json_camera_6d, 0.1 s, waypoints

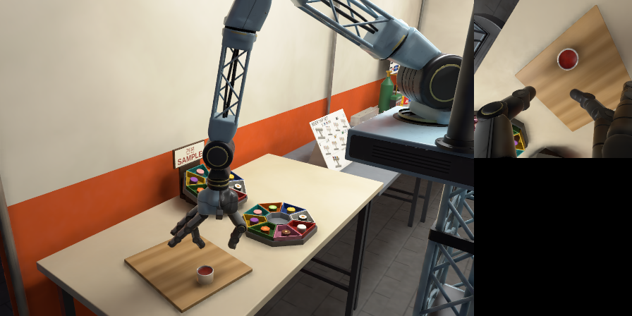R -59 242 1125, -4 94 34, -100 -3 -5, 65, tips 0 -45 176, 30 125 157, 0 43 178, -30 125 157. Camera 717, 1 -94 -34
{"arm": {"position": [-0.059, 0.242, 1.125], "rotation": [0.036, 0.346, -0.938, -0.999, -0.026, -0.048], "gripper": 0.065, "thumb": [0.000, -0.045, 0.176], "index": [0.030, 0.125, 0.157], "middle": [0.000, 0.043, 0.178], "ring": [-0.030, 0.125, 0.157]}}

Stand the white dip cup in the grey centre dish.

{"arm": {"position": [-0.068, 0.247, 1.106], "rotation": [0.040, 0.346, -0.937, -0.998, -0.027, -0.052], "gripper": 0.066, "thumb": [0.000, -0.045, 0.176], "index": [0.030, 0.125, 0.157], "middle": [0.000, 0.043, 0.178], "ring": [-0.030, 0.126, 0.156]}}
